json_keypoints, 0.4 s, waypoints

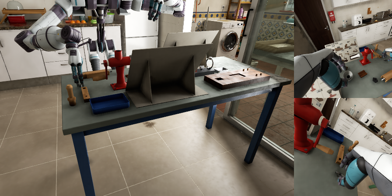R 735 -284 830, 0 0 -100, 98 -17 0, 33, tips 22 32 153, 34 85 155, 9 85 154. L 574 230 1132, 0 -34 -94, -100 0 0, 30, tips 21 -33 153, 34 -83 155, 9 -83 155. Base. Camera 1776 -312 1230, -81 35 -47, 39 92 1
{"right": {"points": [734.2, -284.3, 950.5, 708.5, -279.5, 830.4, 760.6, -288.7, 830.5], "thumb": [21.5, 31.6, 152.8], "index": [33.6, 84.6, 154.5], "middle": [8.9, 85.1, 154.3]}, "left": {"points": [574.0, 271.4, 1244.7, 548.8, 230.4, 1132.0, 598.9, 230.4, 1131.9], "thumb": [21.1, -32.7, 153.1], "index": [33.6, -83.1, 154.9], "middle": [8.7, -83.3, 154.6]}, "base": [0.0, 0.0, 0.000]}

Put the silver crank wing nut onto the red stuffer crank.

{"right": {"points": [734.9, -285.0, 924.3, 709.3, -279.4, 804.3, 760.8, -290.2, 804.3], "thumb": [21.7, 31.0, 153.1], "index": [33.4, 84.5, 154.5], "middle": [8.9, 84.4, 154.1]}, "left": {"points": [573.7, 271.3, 1245.1, 548.6, 230.4, 1132.3, 598.8, 230.3, 1132.3], "thumb": [21.3, -33.1, 153.1], "index": [33.4, -83.7, 155.1], "middle": [8.7, -83.4, 154.6]}, "base": [0.1, 0.0, 0.000]}
